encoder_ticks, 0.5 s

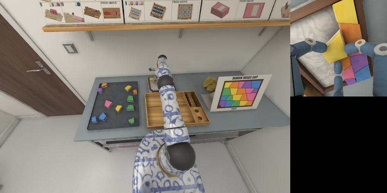R joints -4 72 -24 35 27 68 38, 746 -29 62, 14 2 -99, 64 -76 8, 36, tips 0 -32 133, 20 8 132, -22 12 133. Torso joints 587. Base. Camera 15 147 744, 61 -4 -79, -6 -100 0
2003,2870,1770,2446,2354,2820,2486,36,0,-32,133,20,8,132,-22,12,133,587,0,0,2048

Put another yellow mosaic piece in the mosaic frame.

2012,2893,1776,2422,2358,2818,2488,21,0,-22,128,16,4,130,-16,2,128,587,0,0,2048
